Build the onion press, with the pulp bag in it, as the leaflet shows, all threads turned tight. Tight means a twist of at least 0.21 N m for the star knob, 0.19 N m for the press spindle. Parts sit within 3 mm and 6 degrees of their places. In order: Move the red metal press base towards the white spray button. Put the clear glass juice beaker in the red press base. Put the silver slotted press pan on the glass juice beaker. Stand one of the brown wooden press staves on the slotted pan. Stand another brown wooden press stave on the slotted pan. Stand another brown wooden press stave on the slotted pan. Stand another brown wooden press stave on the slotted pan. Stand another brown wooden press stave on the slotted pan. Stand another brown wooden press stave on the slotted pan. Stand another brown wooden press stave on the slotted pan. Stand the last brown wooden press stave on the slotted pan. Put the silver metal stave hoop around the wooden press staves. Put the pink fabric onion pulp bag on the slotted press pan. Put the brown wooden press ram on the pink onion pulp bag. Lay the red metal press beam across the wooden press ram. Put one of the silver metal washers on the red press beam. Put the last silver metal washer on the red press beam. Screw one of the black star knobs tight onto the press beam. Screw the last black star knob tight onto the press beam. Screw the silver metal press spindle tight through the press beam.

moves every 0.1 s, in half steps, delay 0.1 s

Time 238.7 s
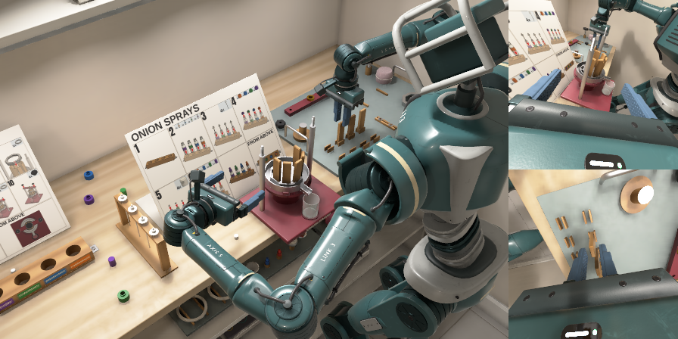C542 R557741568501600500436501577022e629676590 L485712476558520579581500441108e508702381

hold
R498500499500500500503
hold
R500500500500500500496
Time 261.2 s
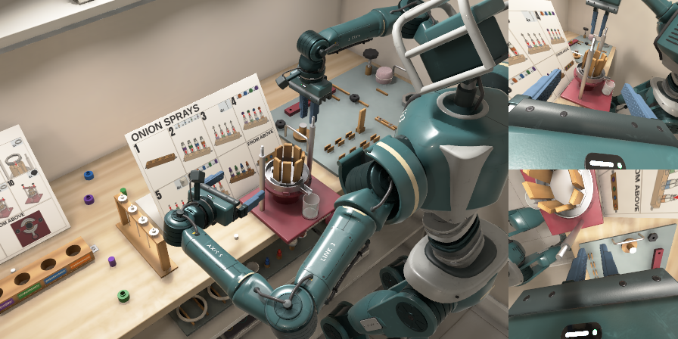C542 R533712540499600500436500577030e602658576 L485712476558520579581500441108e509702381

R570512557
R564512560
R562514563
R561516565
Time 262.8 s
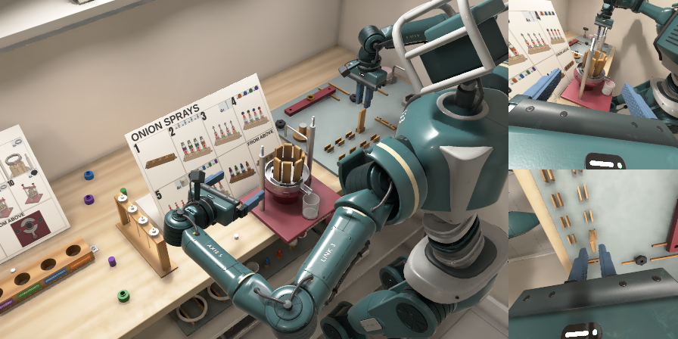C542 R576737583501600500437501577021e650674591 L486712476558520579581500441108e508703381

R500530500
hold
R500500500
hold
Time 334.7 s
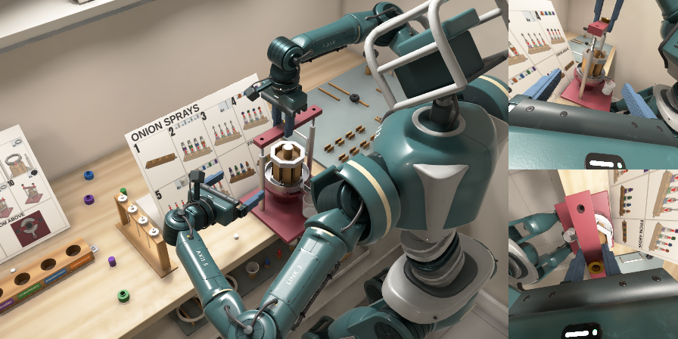C542 R510699508499600502435498576030e574650548 L485712476558520579581500441108e493702369

R501502498
R502502501
R502502501
R500502500
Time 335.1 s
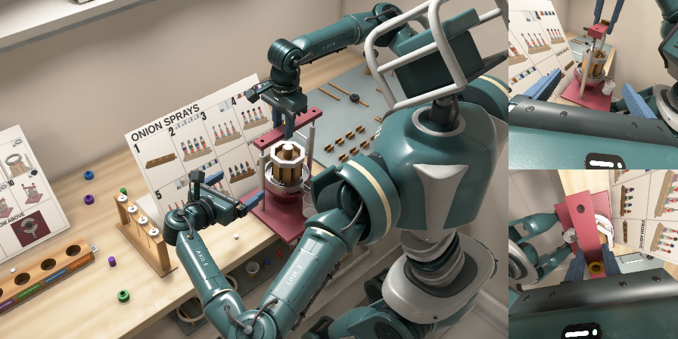C542 R510701508499600502435498576030e574650549 L485712476558520579581500441108e493702369

R500502500
R500502500
R500502500
hold
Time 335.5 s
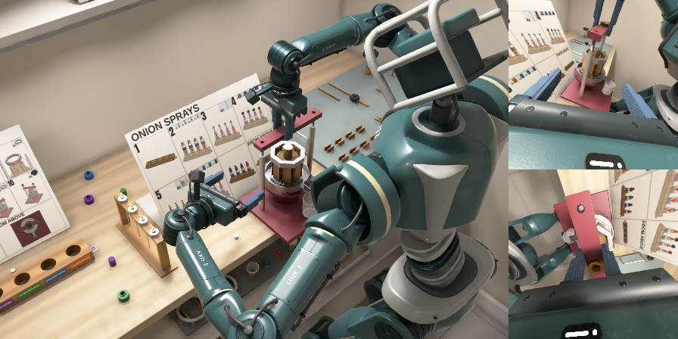C542 R510702508499600502435497576030e574651549 L485712476558520579581500441108e493702369

R501500498
hold
hold
hold
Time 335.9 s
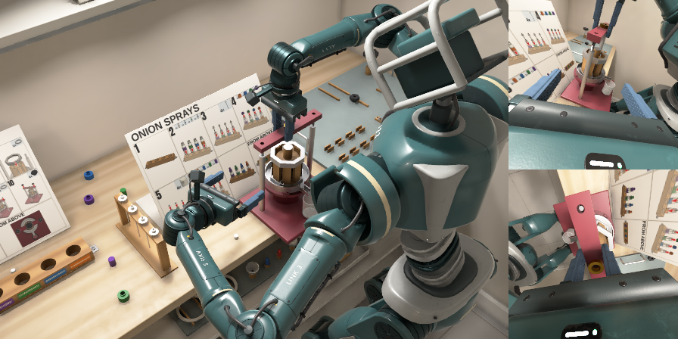C542 R510703508499600502435498576030e574651549 L485712476558520579581500441108e493702369

R500498500
R500500500
R502502501
R502504501
R502506501
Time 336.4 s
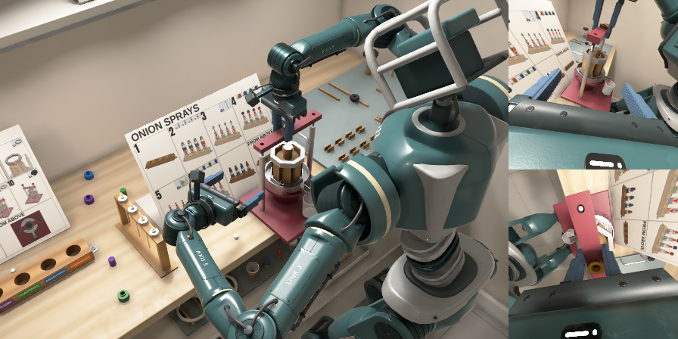C542 R510703508499600502435498576030e574651549 L485712476558520579581500441108e493702369

R500508500
R500508500
R500508500
R500508500
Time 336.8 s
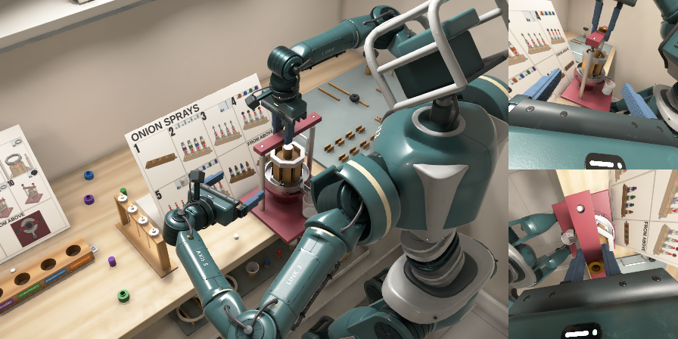C542 R510706509499600502435498576030e573653550 L485712476558520579581500441108e493702369

R500508500
R501506498
R501506498
R500504500
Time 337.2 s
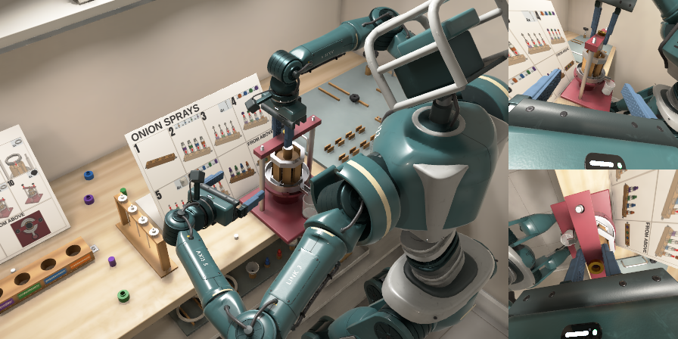C542 R510708509499600502435498576030e573654550 L485712476558520579581500441108e493702369

R500502500
R500500500
hold
hold
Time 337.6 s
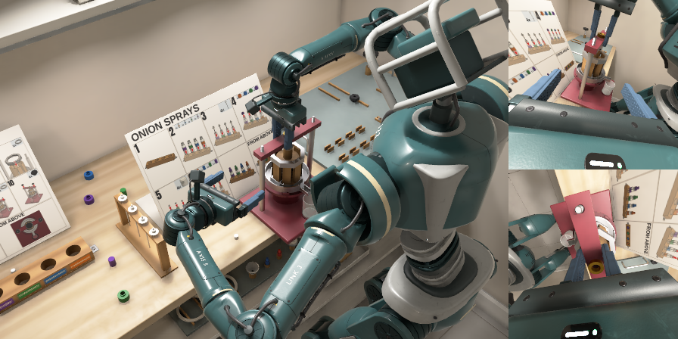C542 R510709509499600502435498576030e573654550 L485712476558520579581500441108e493702369

R502496501
hold
hold
R500496500
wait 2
R501500498500500500515
R501500498500500500513
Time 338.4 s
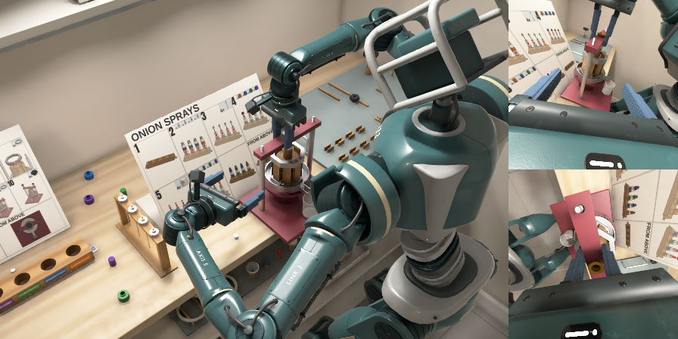C542 R510709509499600502435498576030e573654550 L485712476558520579581500441108e493702369

hold
R500500500
hold
hold
R502482501
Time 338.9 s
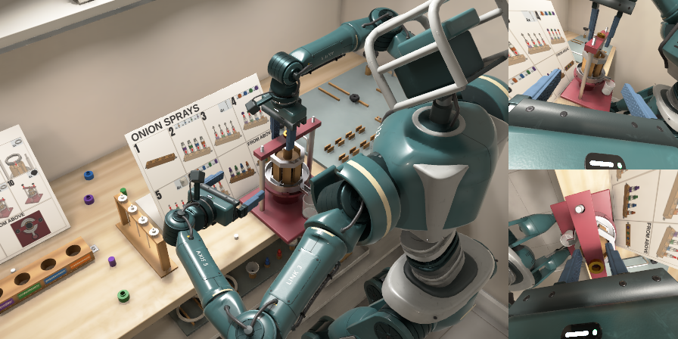C542 R510709509499600502435498576043e573654550 L485712476558520579581500441108e493702369

R503464505
R508450512500506500500
R515450520498514499497e522470505
R523454532497522497507
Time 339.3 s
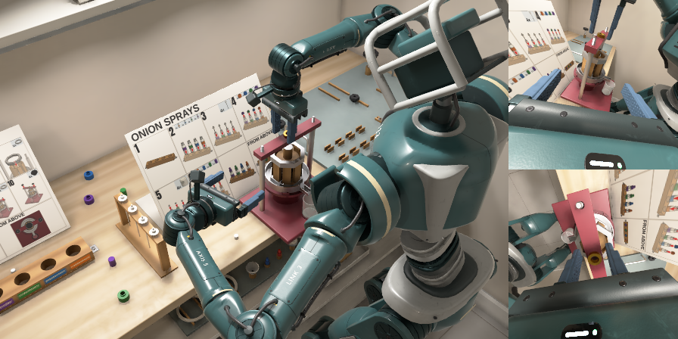C542 R511701510499600502437498578043e576649551 L485712476558520579581500441108e493702369

R531464541494528498500
R541478551496532499500
R549490558498532499500
R553502561501530498500
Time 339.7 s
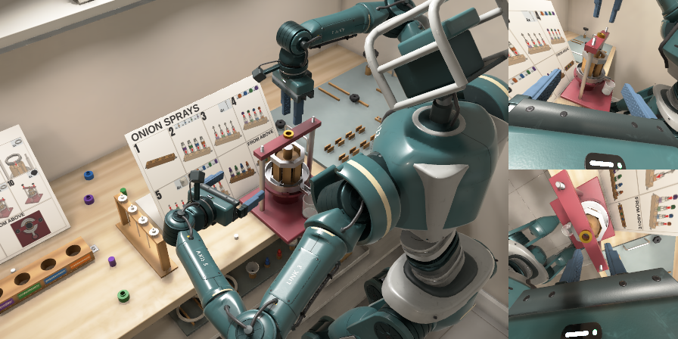C542 R519694520500600499455501589040e586647558 L485712476558520579581500441108e493702369

R556510564501530498496
R557514567500530500500
R558514565500530500495
R558514565500530500500
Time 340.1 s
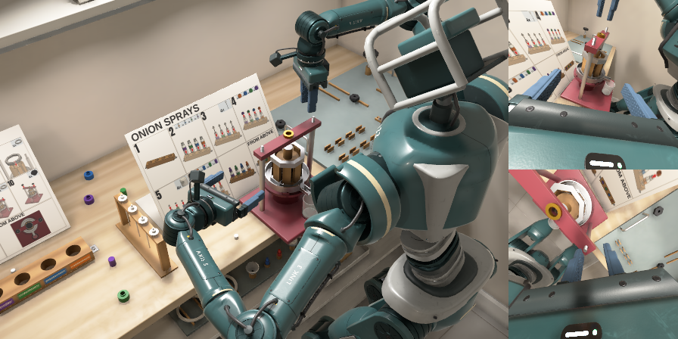C542 R530696533500600499475501597035e601648566 L485712476558520579581500441108e493702369

R556514564501530498500
R556520564500530497500e570510521
R558526562500530500500
R557530560500528500500
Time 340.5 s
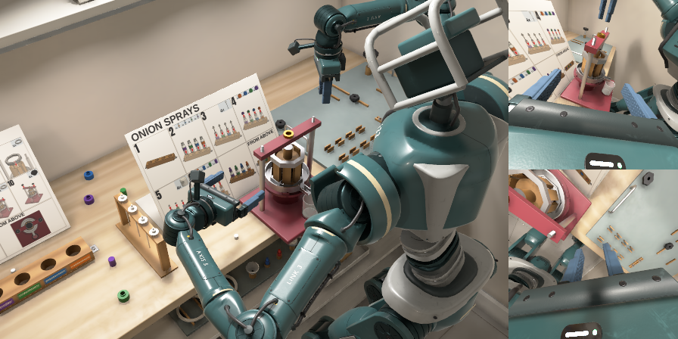C542 R542700547500600499497501600035e616651572 L485712476558520579581500441108e493702369

R555536555500528500503
R555542553501528498500
R555544553501528498496
R555544553500528500500
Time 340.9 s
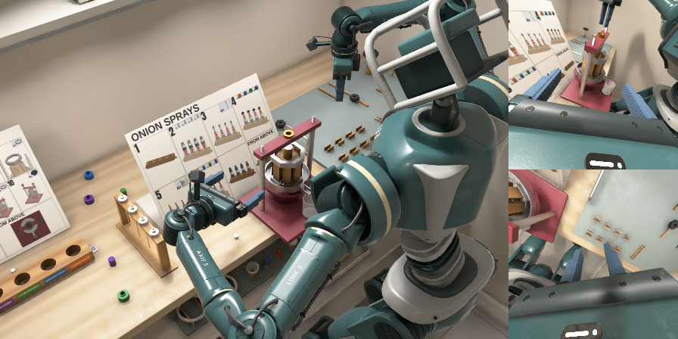C542 R554708559500600500518500598037e630657575 L485712476558520579581500441108e493702369

R554544551500526500500
R554544551500526500500e558522498
R555544553501528498500
R555544553500528500500
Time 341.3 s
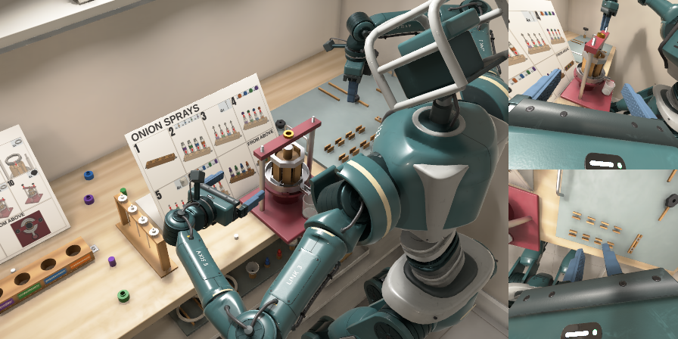C542 R566718570500600499537501593032e643663575 L485712476558520579581500441108e493702369

R555546553500528500503
R554546554500528500500
R554546551501528498497
R552548550501526498500
